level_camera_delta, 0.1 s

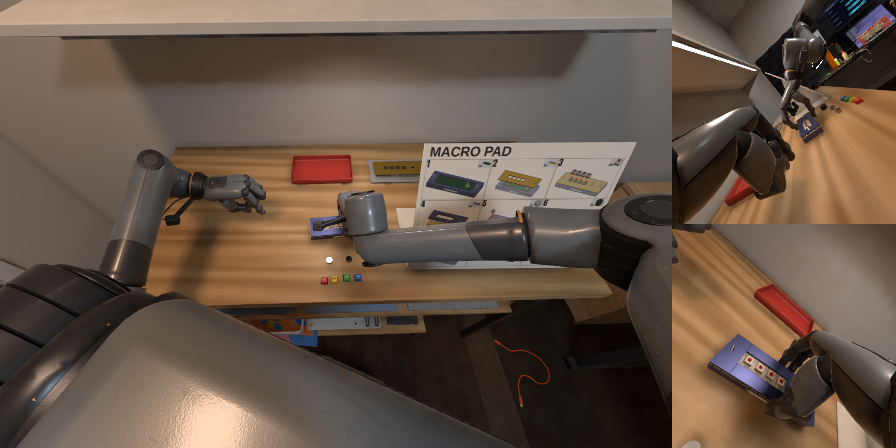R 28 568 388, 0 100 2, -9 -2 100, 53, tips 17 11 124, 27 81 125, 6 81 125, -14 43 56. L -195 532 406, 53 85 6, -84 53 -10, 0, tips 23 -44 81, 23 -47 124, 6 -44 75, -13 -41 67. Head 22 56. Camera 598, 0 83 56, 100 0 0

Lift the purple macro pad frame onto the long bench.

R500500500500500500512t500494500i501506500m500506500r500497506 L500500500t500500500i500500500m500500501r500500500
